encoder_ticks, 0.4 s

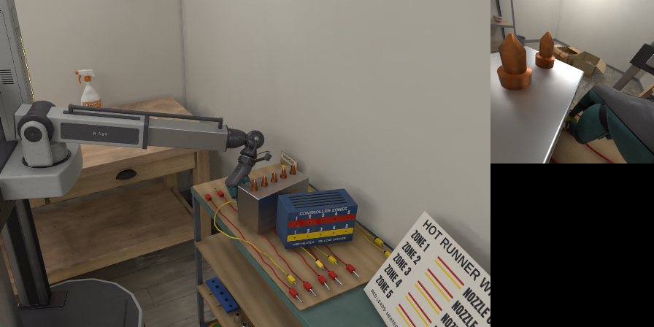R joints 1 82 259 -33 -106 153, 724 -131 916, 16 -28 -95, -87 -50 0, 0, tips 14 44 121, 15 64 123, 7 33 71, -8 29 64, -17 31 56. Torso joints 704. Base. Camera 513 -1585 1884, 13 87 -48, 99 -14 1
2056,2980,259,1668,843,3792,0,14,44,121,15,64,123,7,33,71,-8,29,64,-17,31,56,704,0,0,2048

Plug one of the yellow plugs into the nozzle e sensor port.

2061,2980,261,1663,849,3786,0,22,83,93,24,20,101,7,33,70,-8,29,63,-16,31,57,704,0,0,2048
